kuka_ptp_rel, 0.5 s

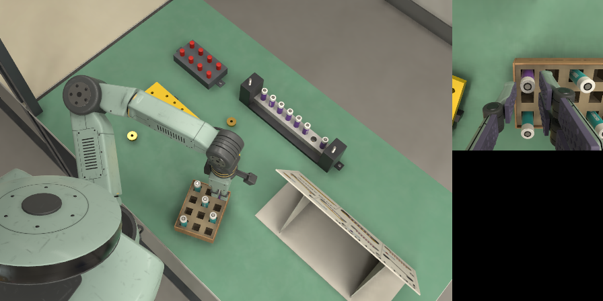R joints -49 110 69 133 61 91 -10, 515 -127 93, 0 0 -100, -98 -21 0, 25. Torso joints 611. Base. Camera 76 -358 1367, 38 20 -90, 52 -85 3

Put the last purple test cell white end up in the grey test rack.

PTP_REL {A1 0.21, A2 -1.06, A3 3.19, A4 1.69, A5 2.94, A6 -2.05, A7 -0.66}
